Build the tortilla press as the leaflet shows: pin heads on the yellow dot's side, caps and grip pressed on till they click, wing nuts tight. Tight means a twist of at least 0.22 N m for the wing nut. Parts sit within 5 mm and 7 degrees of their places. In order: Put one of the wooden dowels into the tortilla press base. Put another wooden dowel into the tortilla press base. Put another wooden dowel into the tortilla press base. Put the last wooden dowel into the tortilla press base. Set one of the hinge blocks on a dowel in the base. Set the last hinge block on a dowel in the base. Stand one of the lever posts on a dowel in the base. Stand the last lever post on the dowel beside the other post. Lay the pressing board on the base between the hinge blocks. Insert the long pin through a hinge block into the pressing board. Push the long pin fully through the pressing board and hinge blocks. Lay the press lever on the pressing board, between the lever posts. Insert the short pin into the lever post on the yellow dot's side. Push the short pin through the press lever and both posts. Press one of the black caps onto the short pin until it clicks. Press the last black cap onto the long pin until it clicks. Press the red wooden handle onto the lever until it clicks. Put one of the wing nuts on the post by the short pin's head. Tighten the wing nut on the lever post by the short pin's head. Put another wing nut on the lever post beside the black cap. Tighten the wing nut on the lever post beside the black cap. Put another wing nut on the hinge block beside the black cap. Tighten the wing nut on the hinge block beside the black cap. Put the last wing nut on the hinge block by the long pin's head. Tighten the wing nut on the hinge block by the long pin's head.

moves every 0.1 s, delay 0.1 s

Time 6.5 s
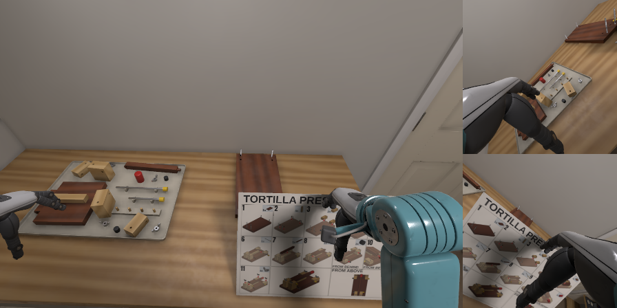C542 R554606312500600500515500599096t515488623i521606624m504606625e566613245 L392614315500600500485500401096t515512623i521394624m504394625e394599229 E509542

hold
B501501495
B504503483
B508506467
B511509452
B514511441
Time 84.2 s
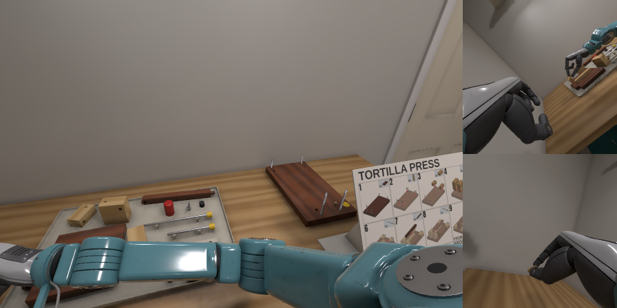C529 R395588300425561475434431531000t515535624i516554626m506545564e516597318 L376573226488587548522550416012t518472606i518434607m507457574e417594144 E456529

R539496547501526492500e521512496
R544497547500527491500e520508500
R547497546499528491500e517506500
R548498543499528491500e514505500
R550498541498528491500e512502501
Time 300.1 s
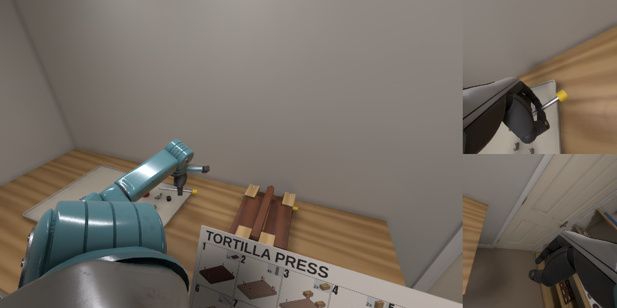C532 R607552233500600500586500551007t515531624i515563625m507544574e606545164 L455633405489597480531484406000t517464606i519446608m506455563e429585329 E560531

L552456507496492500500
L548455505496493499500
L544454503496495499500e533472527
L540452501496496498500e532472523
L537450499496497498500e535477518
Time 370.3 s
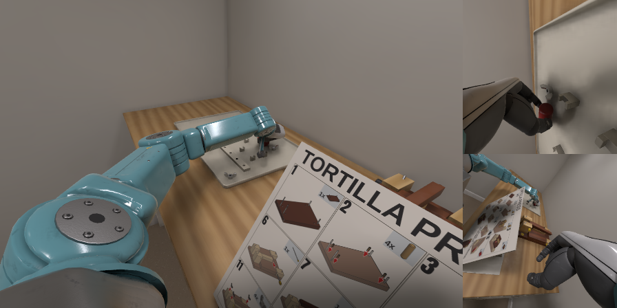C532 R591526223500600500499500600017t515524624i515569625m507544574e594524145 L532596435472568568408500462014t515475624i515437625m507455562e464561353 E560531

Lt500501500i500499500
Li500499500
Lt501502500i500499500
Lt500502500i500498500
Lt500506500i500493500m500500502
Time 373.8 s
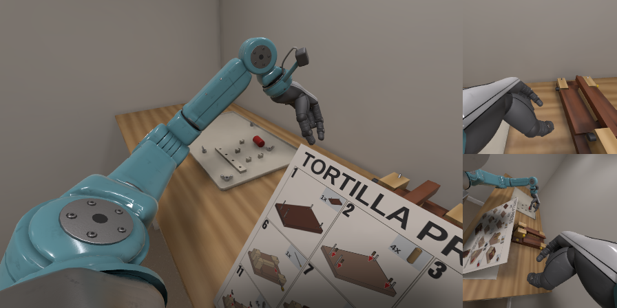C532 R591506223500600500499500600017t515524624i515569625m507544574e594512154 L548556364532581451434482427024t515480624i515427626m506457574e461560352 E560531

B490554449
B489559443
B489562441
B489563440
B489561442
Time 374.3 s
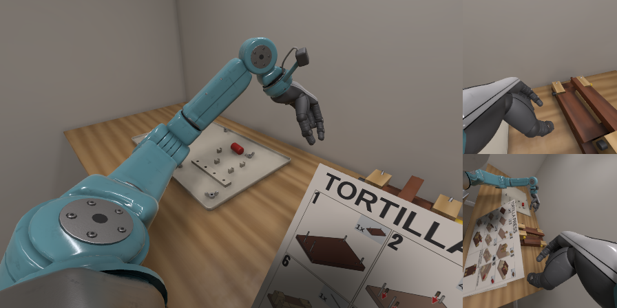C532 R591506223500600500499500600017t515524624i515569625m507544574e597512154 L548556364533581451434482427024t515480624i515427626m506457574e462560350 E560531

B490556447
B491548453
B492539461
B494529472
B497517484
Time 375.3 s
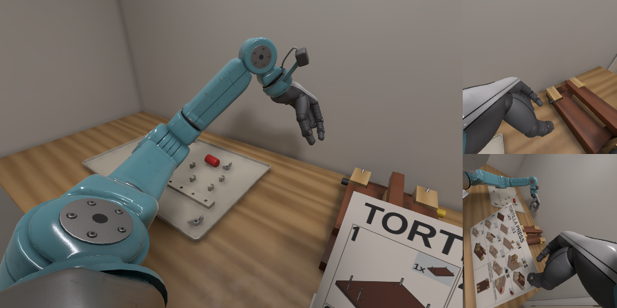C532 R591506223500600500499500600017t515524624i515569625m507544574e593512154 L548556364533581451434482427024t515480624i515427626m506457574e462560353 E560531

hold
hold
L490503506501500500500t500503500i500497500
L480507512
L468511519502500499500t500502500
L461513523503500499500
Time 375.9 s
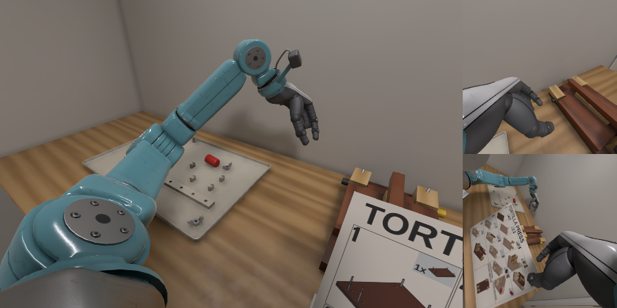C532 R591506223500600500499500600017t515524624i515569625m507544574e593512154 L544557366533581451434483427027t515482624i515424626m506457574e458559353 E560531

L459512525504500499500e457493490
L460511524503500499500e473508490
L458513525503500499500e484521490
L452516529503500500500e490528489
L447517532504500500500e490524489
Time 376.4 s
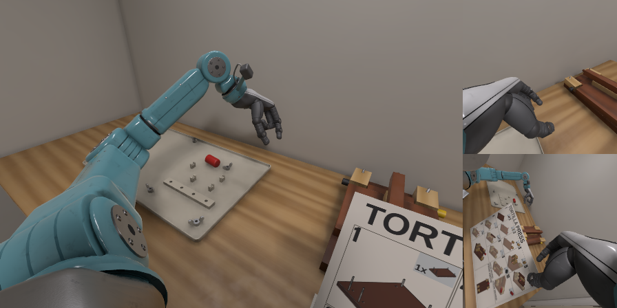C532 R591506223500600500499500600017t515524624i515569625m507544574e593512154 L524564379535583456433489426027t515482624i515424626m506457574e440561348 E560531

L445519533504500499500e490518490
L445520533504500500500
L446521532504500500500
L450524529504500500500
L458526525503500500500
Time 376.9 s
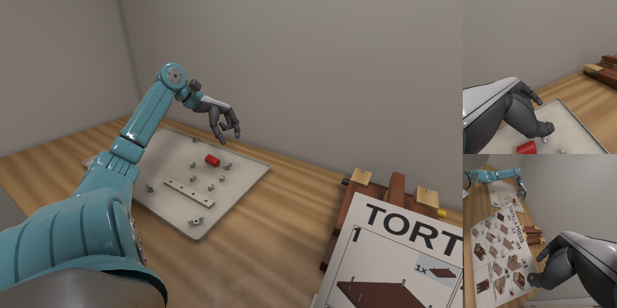C532 R591506223500600500499500600017t515524624i515569625m507544574e593512154 L496573396537585463433496426027t515482624i515424626m506457574e436571343 E560531

L468528519502500500500
L482527511
L493522504501500501500
L498512501
L500504500
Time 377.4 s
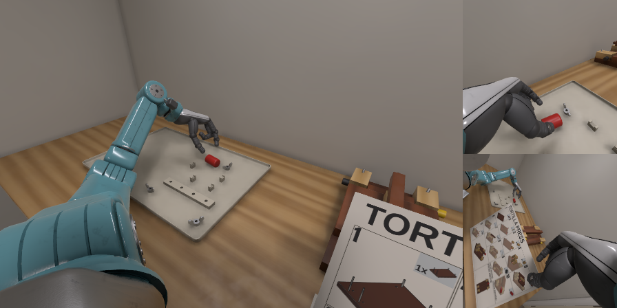C532 R591506223500600500499500600017t515524624i515569625m507544574e593512154 L482586404538586466433500426027t515482624i515424626m506457574e435574340 E560531

hold
hold
L502507498500501500500
L504513496500502500500
L505515495
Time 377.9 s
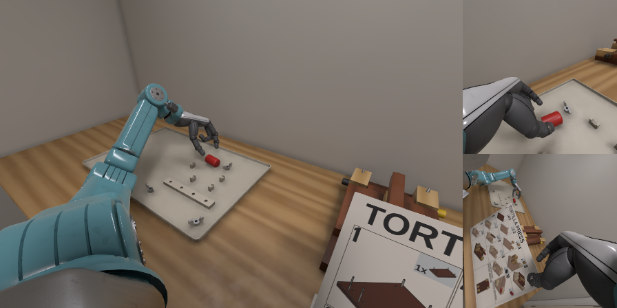C532 R591506223500600500499500600017t515524624i515569625m507544574e593512154 L482587404537586466433500426027t515482624i515424626m506457574e435576340 E560531

L505513495
L505512495
L505511495
L504507497
L502505498t500497500i500504500
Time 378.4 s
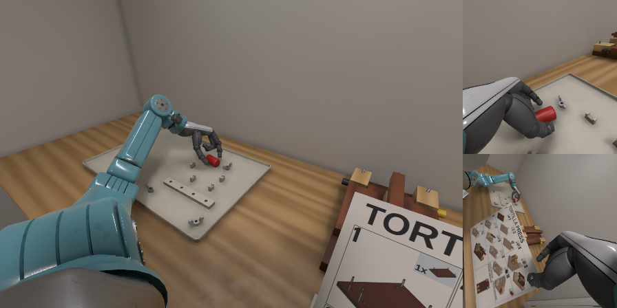C532 R591506223500600500499500600017t515524624i515569625m507544574e593512154 L484594401537586465432500427027t515482624i515424626m506457574e435581337 E560531

Lt500495500i500506500
Lt500495500i500506500
Lt500496500i500506500
Lt500496500i500506500
Lt500496500i500506500
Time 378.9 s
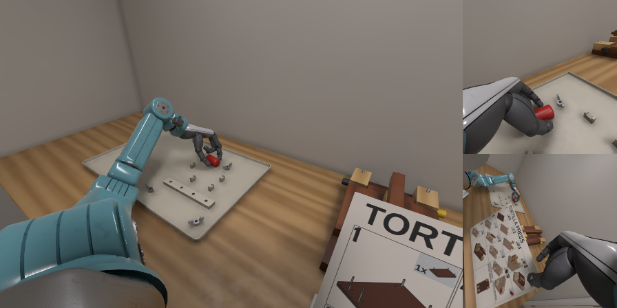C532 R591506223500600500499500600017t515524624i515569625m507544574e593512154 L485596401537586465432500427019t515477624i515430626m506457574e435582337 E560531

Lt500496500i500507500
Lt500498500i500504499
Lt500492498i501510497m500500498
Lt501485496i502515495m500500497
Lt502482495i503516494m500500497
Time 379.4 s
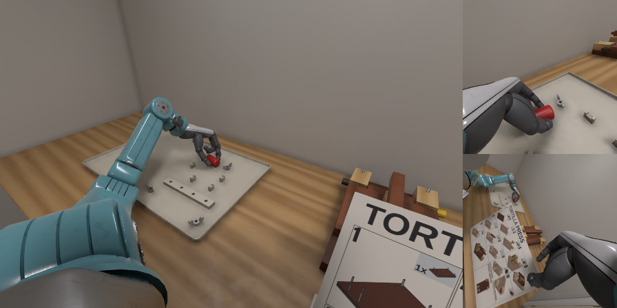C532 R591506223500600500499500600017t515524624i515569625m507544574e593512154 L485596401537586465432500427015t515475625i515436626m506457574e435581337 E560531

Lt502481495i503517494m500500497
Lm500500497
L500496500m500500497
L500491500m500500497
L500485500
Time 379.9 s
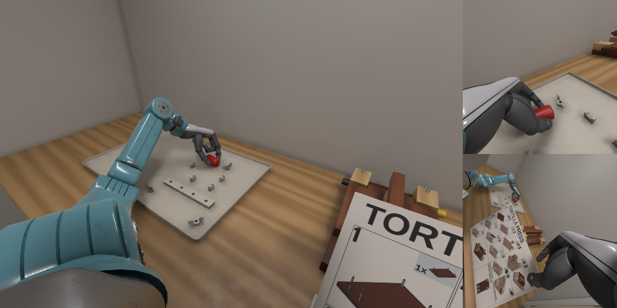C532 R591506223500600500499500600017t515524624i515569625m507544574e593512154 L485595401537586465432500427013t515474624i516436625m506456569e435581337 E560531

L500483500m500500497
L500489500
L500496500i502517495m500500497
hold
hold
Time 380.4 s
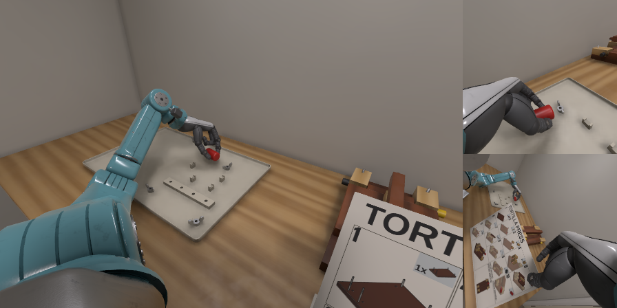C532 R591506223500600500499500600017t515524624i515569625m507544574e593512154 L485589401537586465432500427013t515474624i516436625m506456565e435579338 E560531

Lt502482495m500499499
L504494499
L509485498
L520478494
L534476490
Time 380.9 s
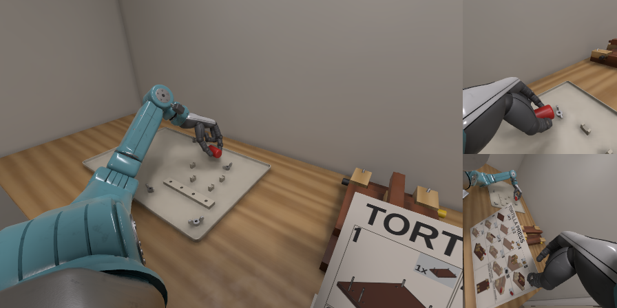C532 R591506223500600500499500600017t515524624i515569625m507544574e593512154 L488585400537586465432500427014t515474624i516436626m506455563e435578339 E560531

L548478487
L558482485
L563485483
L564488482
L563491483499496500500
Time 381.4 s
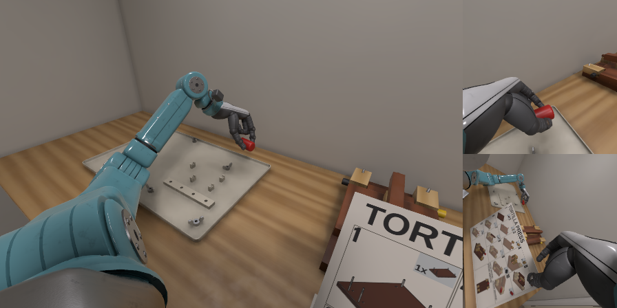C532 R591506223500600500499500600017t515524624i515569625m507544574e593512154 L515576393536587465432499427014t515474624i516436626m506455563e441572344 E560531

L561493484497489501500
L558495484493481503500
L554497485489473505500
L553497486486467505500
L556497485485464504500
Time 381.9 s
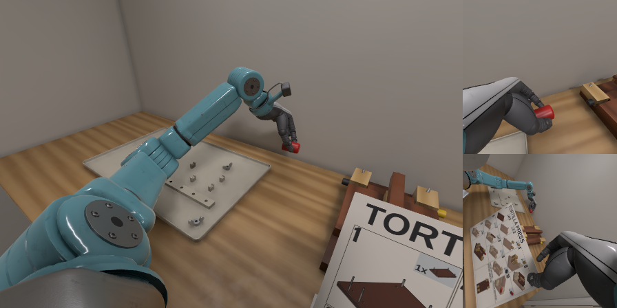C532 R591506223500600500499500600017t515524624i515569625m507544574e593512154 L545573385541585466458485411014t515474624i516436626m506455563e456566350 E560531

L558497483484462502500
L559498482483461501500
L558500482483461498500
L558501482483461496500
L557503482484461494500
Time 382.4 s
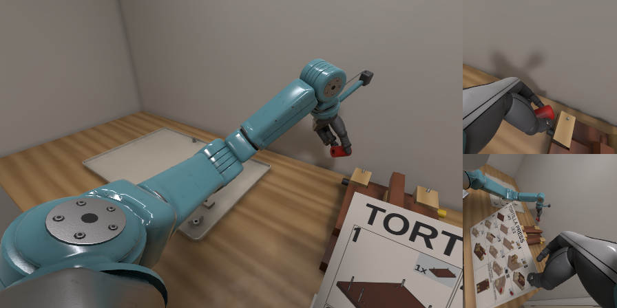C532 R591506223500600500499500600017t515524624i515569625m507544574e593512154 L576572377560576476521456413013t515474624i516436626m506455563e491566347 E560531

L557505481485461491500
L553508482488464490500
L545510485490469490500
L532514489493476492500
L517519494496484494500
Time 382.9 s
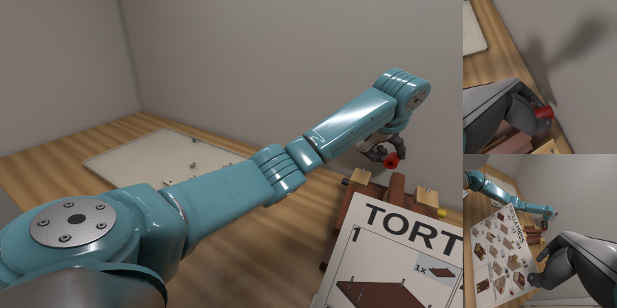C532 R591506223500600500499500600017t515524624i515569625m507544574e593512154 L603574369578563503556433451013t515474624i516436626m506455563e519560332 E560531

L507517498498492496500
L502509500499497498500
hold
hold
L498501498
L496501496
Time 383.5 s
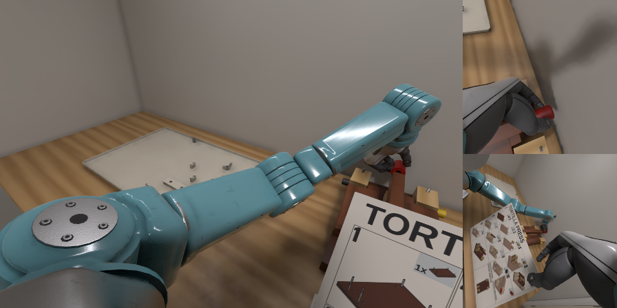C532 R591506223500600500499500600017t515524624i515569625m507544574e593512154 L606580368580559510558429459013t515474624i516436626m506455563e522562328 E560531

L496500495
L496499495
L496500494
L496500494500499500500
L495500494
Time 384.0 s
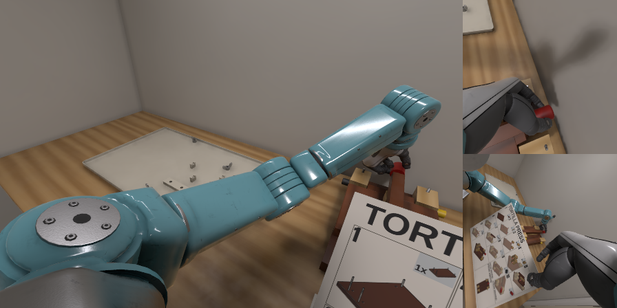C532 R591506223500600500499500600017t515524624i515569625m507544574e593512154 L604580366580559510558429459013t515474624i516436626m506455563e520565329 E560531

L495500494
L496500494
L496500494
L497500495
hold
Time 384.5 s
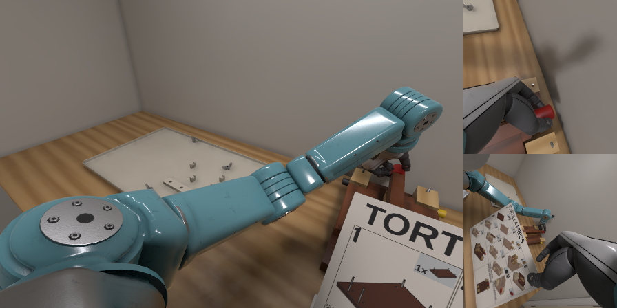C532 R591506223500600500499500600017t515524624i515569625m507544574e593512154 L602580363580559511558429460014t516474624i516436626m506455563e519568328 E560531

hold
L502500502
L505500507
L505500506
Lt501487497i501512496m500500499
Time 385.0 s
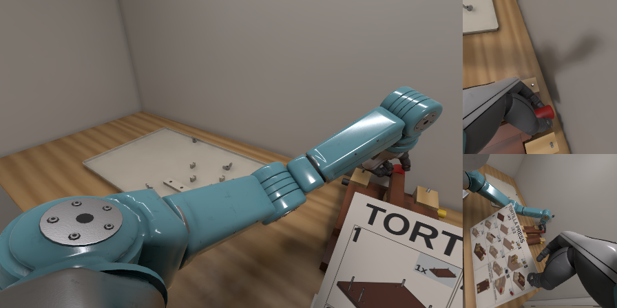C532 R591506223500600500499500600017t515524624i515569625m507544574e593512154 L603580364580559511558429460014t516474624i516436626m506455563e519567329 E560531

Lt502490498i501511497
Lt502487497i501512496
Lt502485497i502514496
Lt503484496i503516495
Lt503482495i503518494
L500501500
L499501498
L498501497t501491498i501509498
Lt499500500i501500500
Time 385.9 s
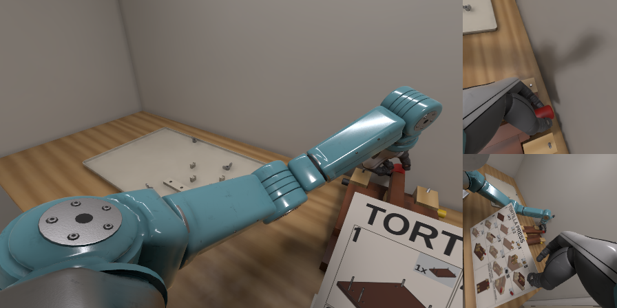C532 R591506223500600500499500600017t515524624i515569625m507544574e593512154 L603580364580559511558429460013t516474624i515436625m506455562e519567328 E560531

Lt499501500i500499500
Lt499501500i500498500
Lt500501500i500498500
L500500500t500502500i500497500
Lt500506500i500493500m500501504
Lm500501506
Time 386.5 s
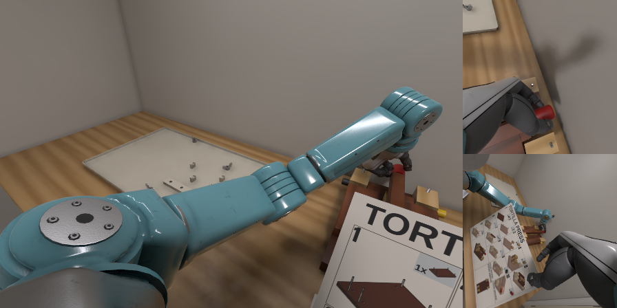C532 R591506223500600500499500600017t515524624i515569625m507544574e593512154 L603580364580559511558429460018t515477625i515432626m506455562e519568328 E560531

Lt500502500m500500506
Lt500499500m500500506
L500493500m500500506
L500482500e503487503
L500472500e505480503
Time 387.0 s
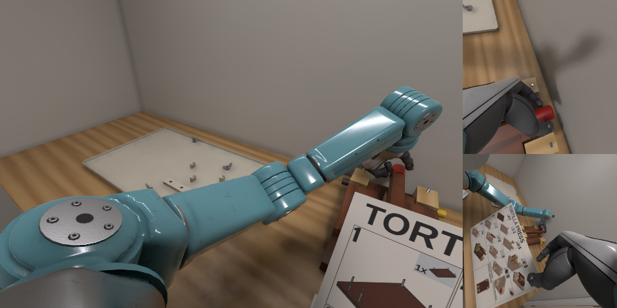C532 R591506223500600500499500600017t515524624i515569625m507544574e593512154 L602579364580559511558429460024t515480625i515426626m506456572e519567328 E560531

L500466500m500500501e507476502
L500471500
L500485500
hold
hold
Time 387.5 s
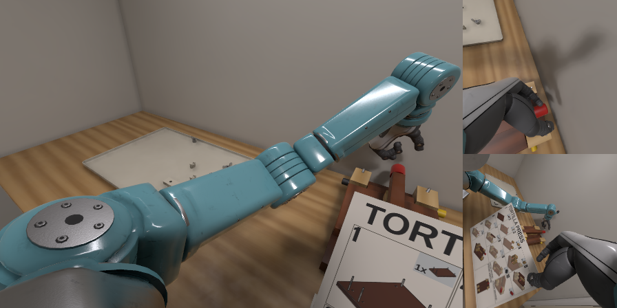C532 R591506223500600500499500600017t515524624i515569625m507544574e593512154 L602565364580559511558429460024t515480625i515426626m506457574e522558329 E560531

hold
Lt500503501i500496501
Lt499513501i499485501
Lt500523500i500475499
Lt500527498i500475497
Lt501520497i501484497
Lt500510498
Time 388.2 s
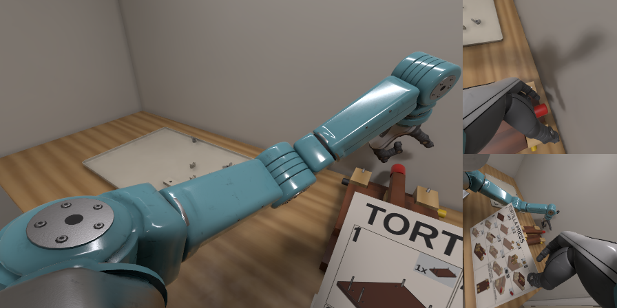C532 R591506223500600500499500600017t515524624i515569625m507544574e593512154 L603566364580559511558429460058t515502625i515401625m506456574e522558329 E560531

hold
hold
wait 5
L493496505499509498500t500496501i499510501
L484492511498518495500t500491501i499515501
L471486518498523493500t500488501i500515496
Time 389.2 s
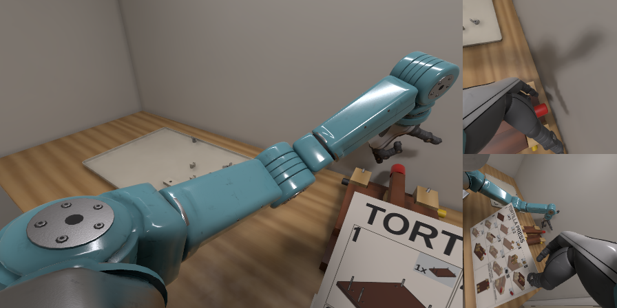C532 R591506223500600500499500600017t515524624i515569625m507544574e592512154 L602565364581559507556429458069t515511623i515398625m506456574e520559331 E560531

L461481521500525493500t500488499i500513488
L452475523504528494500t500489494i501512483
L446472523507529494500t500489487i501510488e452496530
L442473521510531493500t501489484i502510494e441489532
L441474517513532493500t501490488i501509499e439488527
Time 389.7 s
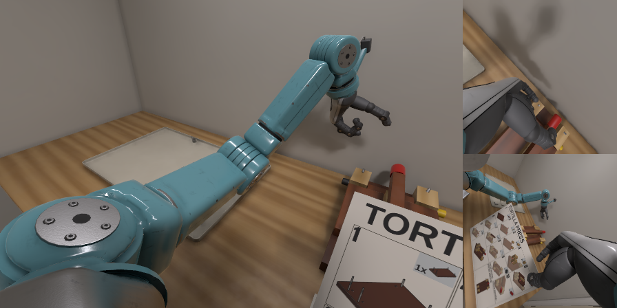C532 R591506223500600500499500600017t515524624i515569625m507544574e593512154 L581554373581550471522426436036t516491618i516423609m506456574e501561344 E560531

L443477509517533493500t501488494i501505500e441490519
L448482501522534493500t501490498i500503500e448495512
L456487494526533493500t500500499i501503499
L464493489528532492500i500501500
L471497487529530492500t499500500
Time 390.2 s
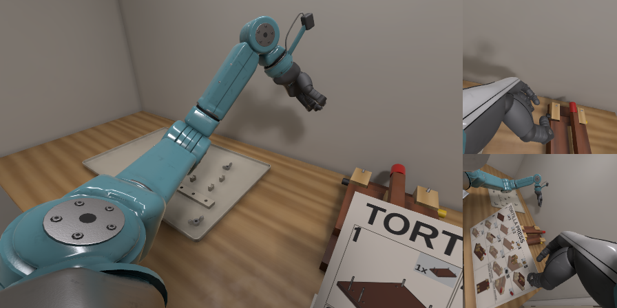C532 R591506223500600500499500600017t515524624i515569625m507544574e593512154 L552543375562557446470453417017t517477606i517432607m506456574e472558353 E560531

L476500487530529491500t500498500
L481502490531527490500t501497500
L484503495531526490500t500499500i500502500
L484503503532526490500t501496499i501505498m500500498
L483503512532527490500t500499500i500501500m500500501
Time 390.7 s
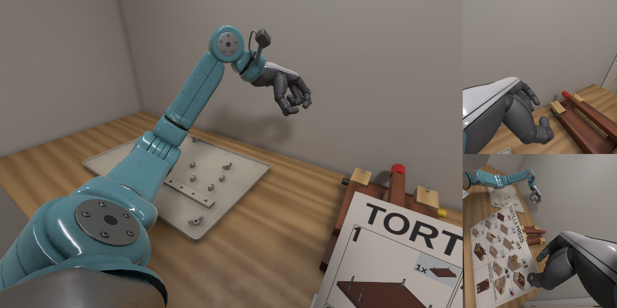C532 R591506223500600500499500600017t515524624i515569625m507544574e593512154 L539544370547576456427506432017t517477606i517433608m506456574e457564351 E560531

L480504524531527491500t500498500i499498500m500500501
L476505535531527491500i499497501
L471509544529528493500
L466514549526527496500
L463524546522525500500
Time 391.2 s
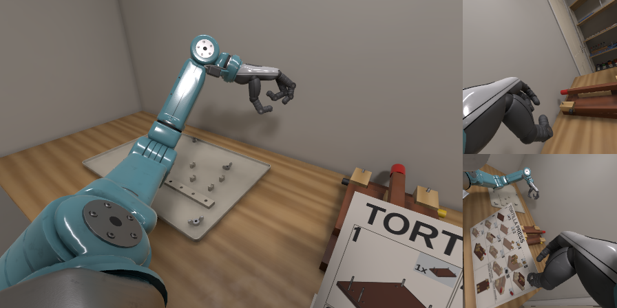C532 R591506223500600500499500600017t515524624i515569625m507544574e593512154 L528547385545587480411544488014t517474606i517432608m506456574e456565351 E560531

L462535537518522504500
L462545524513516508500
L464552512509509513500
L468558501507505516500
L473558492506504517500
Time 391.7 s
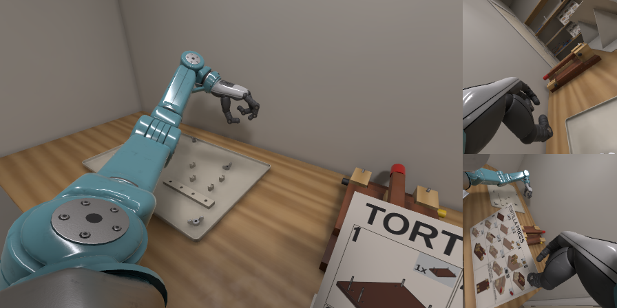C532 R591506223500600500499500600017t515524624i515569625m507544574e593512154 L508566402533594491411535530014t517474606i517432608m506456574e458555353 E560531

L479553487506503517500
L485545486505502517500
L492536488504502514500
L496527492502502510500
L499515497501501506500
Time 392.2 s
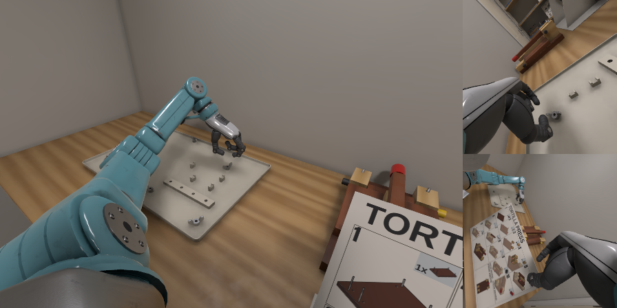C532 R591506223500600500499500600017t515524624i515569625m507544574e593512154 L497592396505600499407505537014t517474606i517432608m506456574e446565349 E560531

L500505499
hold
hold
hold
L500506500
L500512500
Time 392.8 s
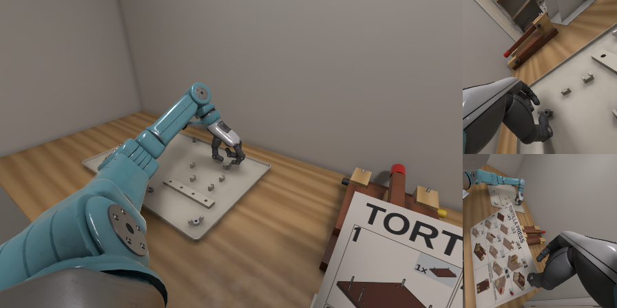C532 R590506223500600500499500600017t515524624i515569625m507544574e593512154 L497596396500600500407500538014t517474606i517432608m506456574e445566348 E560531

L500514499
L500511500
L500508500
L500505500t500498500i500503500
Lt501495500i501505500
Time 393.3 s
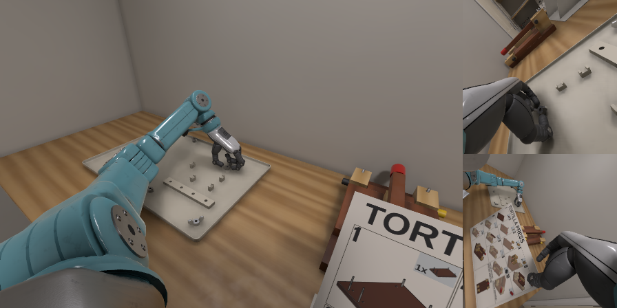C532 R590506223500600500499500600017t515524624i515569625m507544574e593512154 L497601395500600500407500538014t517474606i517432608m506456574e445569347 E560531

hold
Li501505500
Li500505500
Lt500498500i500505500
Lt500498500i500503500
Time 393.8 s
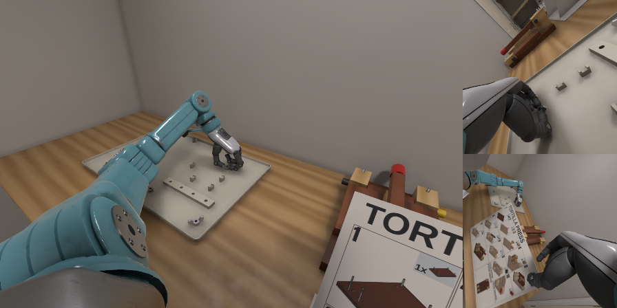C532 R591506223500600500499500600017t515524624i515569625m507544574e593512154 L497602396500600500407500538006t518469606i518439608m506456574e445569347 E560531

Lt499500500i500501500
Lt500499499i500503498m500500499
Lt501497498i501504497m500500497
Lm500500497
Lt500497499i501505499m500500497
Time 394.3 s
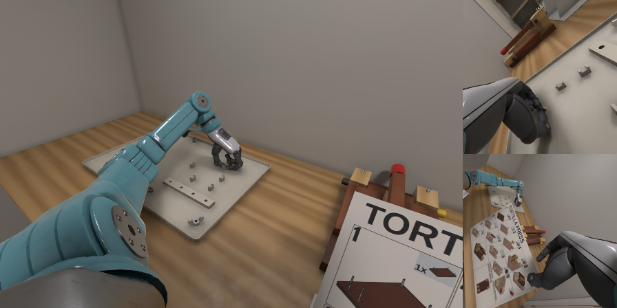C532 R591506223500600500499500600017t515524624i515569625m507544574e593512154 L497602395500600500407500538004t518468606i518441607m506456572e445569347 E560531

Lm500500497
Lm500500497
Li501505498m500500497
hold
Lm500500497
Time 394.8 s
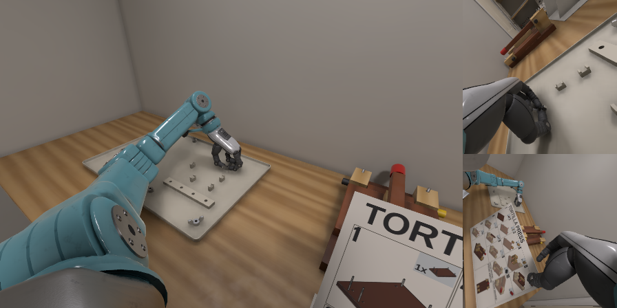C532 R591506223500600500499500600017t515524624i515569625m507544574e593512154 L497602395500600500407500538003t518467606i519441608m507456567e445569347 E560531

L500498500
L500495500m500500497
L500492500
L500492500
L500492500m500499499
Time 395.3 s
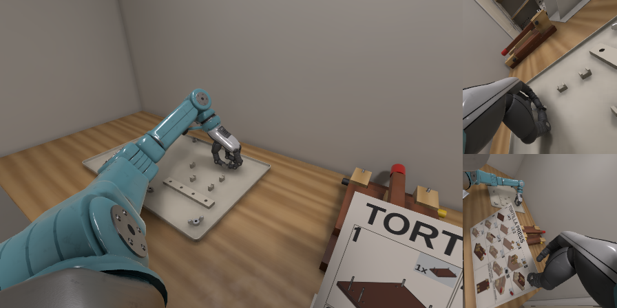C532 R591506223500600500499500600017t515524624i515569625m507544574e593512154 L497599395500600500407500538003t518467606i519441608m507456563e445568347 E560531

L500492500
L500492500
L500493500
hold
hold
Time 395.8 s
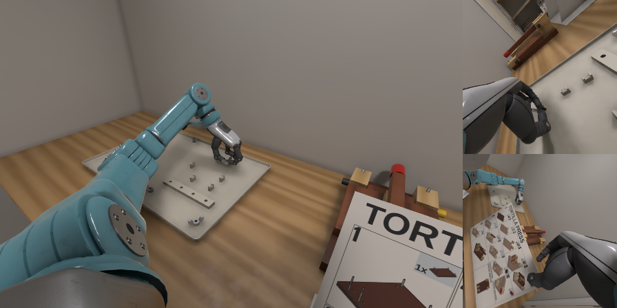C532 R590506223500600500499500600017t515524624i515569625m507544574e593512154 L497596395500600500407500538004t518467606i519441608m507455563e445566348 E560531

hold
L507497491500506500500
L515494480500513499500e502498501
L524490469501519499500e502495502
L529487461501524499500e504491504
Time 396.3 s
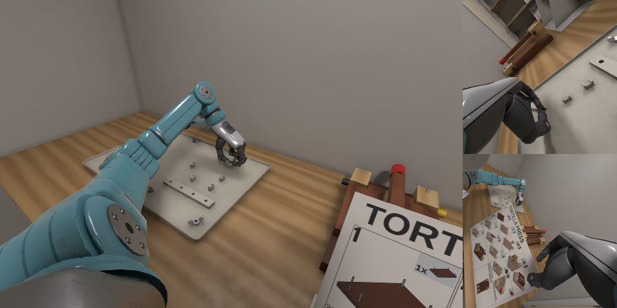C532 R591506223500600500499500600017t515524624i515569625m507544574e593512154 L501594390501600500413500549004t518467606i519441608m507455563e446566348 E560531

L534485454500528499500e511490506
L537484450499531499500e519491507
L538483447499533499500e528493508
L539482447499533499500e535492508
L539482447499533498500e539491507
